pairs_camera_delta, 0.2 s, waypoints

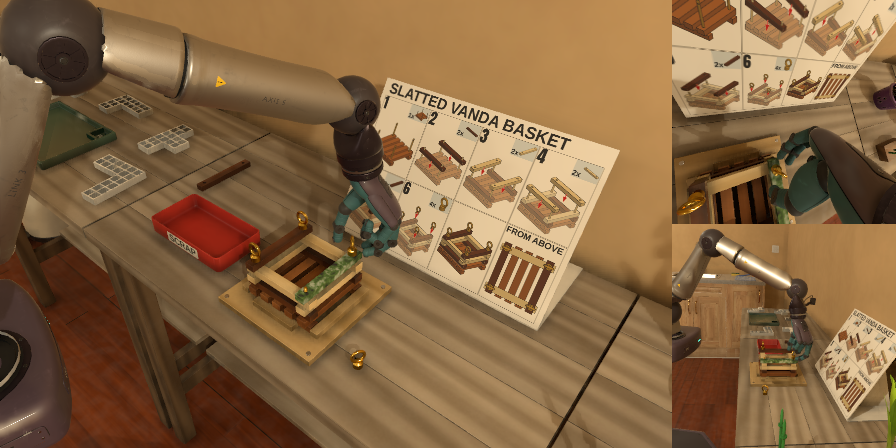R 29 27 872, -45 75 49, 89 34 30, 37, tips 15 21 124, 24 72 125, 6 73 125, -10 40 66, -22 39 59. Base. Camera 672, -1 -79 -61

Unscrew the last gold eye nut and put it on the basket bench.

position x=+0 y=+1 z=-1 rotation rx=+0.0 ry=+29.1 rz=+22.5 grip=+1 thumb thumb_x=+0 thumb_y=+0 thumb_z=+0 index index_x=+0 index_y=+0 index_z=+0 middle middle_x=+0 middle_y=+0 middle_z=+0 ring ring_x=+0 ring_y=+1 ring_z=+0 little little_x=+0 little_y=+0 little_z=+0 | base forward=+0 left=+0 turn_left=+0.0
